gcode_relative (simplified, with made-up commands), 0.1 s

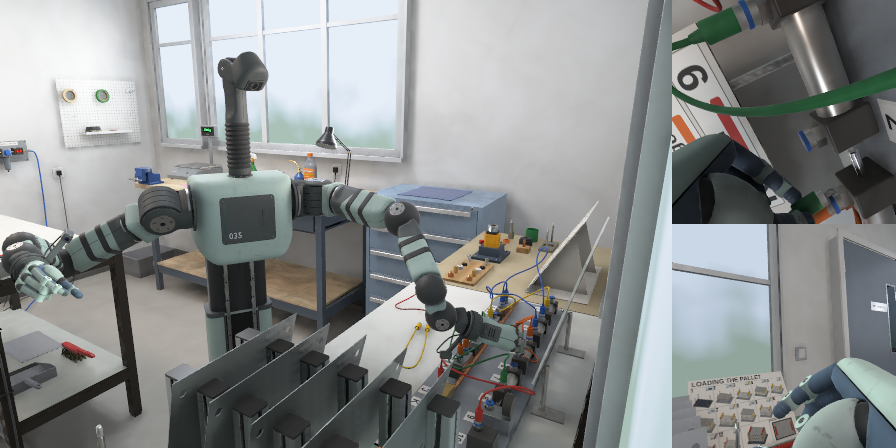R 447 -388 319, 56 72 -41, 81 -38 46, 17, tips 12 19 105, 13 60 105, 5 37 62, -8 34 55. L 588 509 87, -21 87 -45, -96 -27 -8, 3, tips 12 -28 105, 13 -49 106, 6 -37 58, -8 -35 52. Base. Camera 1324 -255 632, -89 38 -25, 39 92 -1

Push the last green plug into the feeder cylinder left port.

T1 G91 G1 X0.0 Y0.0 Z0.0 A0.0 B0.0 C0.0 S16.7
T2 G91 G1 X0.0 Y0.2 Z0.8 A0.0 B0.0 C0.0 S0.0
